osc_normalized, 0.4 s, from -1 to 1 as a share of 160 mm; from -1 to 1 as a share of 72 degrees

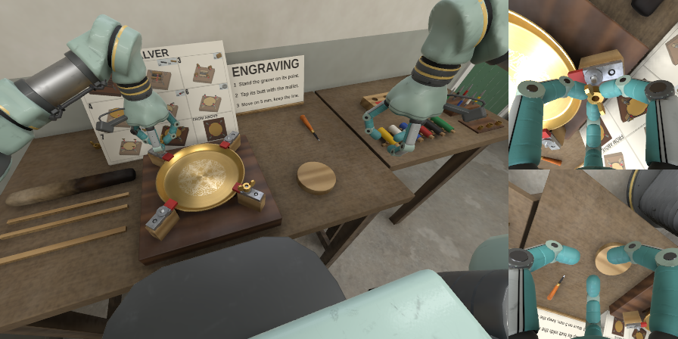R 350 -421 963, 0 0 -100, -6 100 0, 36, tips 0 -26 132, 23 13 133, -22 13 132. L 560 85 910, 2 0 -100, 47 88 1, 13, tips 0 17 133, 12 -6 131, -12 -6 132. Base. Head -17 49. Camera 100 -25 1283, 63 -19 -76, -30 -95 0

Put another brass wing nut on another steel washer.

[0.000, 0.000, 0.000, 0.000, 0.000, 0.000, 0.49, 0.000, 0.000, 0.000, 0.000, 0.000, 0.000, 0.000, 0.000, 0.000, -0.034, 0.036, -0.048, 0.008, -0.001, 0.007, 1.00, 0.000, 0.000, 0.000, 0.000, 0.000, 0.000, 0.000, 0.000, 0.000, 0.000, 0.000, 0.000, 0.000, 0.000]
